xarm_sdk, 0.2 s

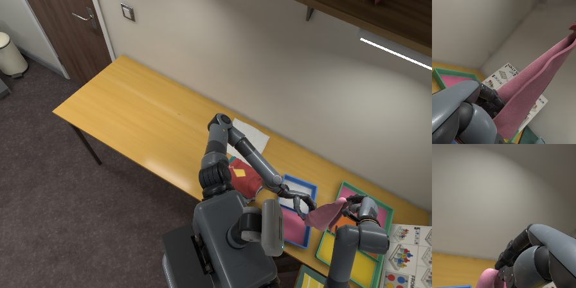R 519 -47 1273, 13 39 -91, 94 25 24, 0, tips 15 48 120, 24 56 125, 6 53 124, -13 49 121. L 468 -17 1058, -3 -98 -17, -100 3 0, 43, tips 17 -17 124, 26 -76 125, 6 -77 125, -15 -77 121. Base. Camera -136 -54 2115, 29 42 -86, 91 -40 11
right.set_servo_cartesian([518.9, -46.6, 1273.2, 165.1, -19.6, 109.9])
right.set_gripper_position(0)
right.move_thumb(14.8, 48.3, 120.3)
right.move_index(24.3, 55.6, 124.6)
right.move_middle(5.6, 52.6, 123.5)
right.move_ring(-12.7, 49.1, 121.3)
left.set_servo_cartesian([467.8, -17.2, 1058.1, -179.5, -80.0, -92.4])
left.set_gripper_position(377)
left.move_thumb(16.7, -17.2, 123.7)
left.move_index(26.2, -75.9, 124.8)
left.move_middle(5.6, -76.7, 124.7)
left.move_ring(-15.3, -76.8, 121.0)
base.move(0.0, 0.0, 0.0)

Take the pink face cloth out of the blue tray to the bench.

right.set_servo_cartesian([518.6, -46.5, 1273.5, 165.1, -19.6, 109.8])
right.move_thumb(21.8, 74.6, 104.1)
right.move_index(22.4, 34.3, 114.2)
right.move_middle(5.6, 43.3, 118.7)
right.move_ring(-12.8, 49.1, 121.3)
left.set_servo_cartesian([468.0, -17.1, 1050.9, -179.6, -80.0, -92.2])
left.set_gripper_position(378)
left.move_thumb(16.8, -16.8, 123.5)
left.move_index(26.3, -76.0, 124.8)
left.move_middle(5.6, -76.9, 124.7)
left.move_ring(-15.5, -77.5, 121.0)
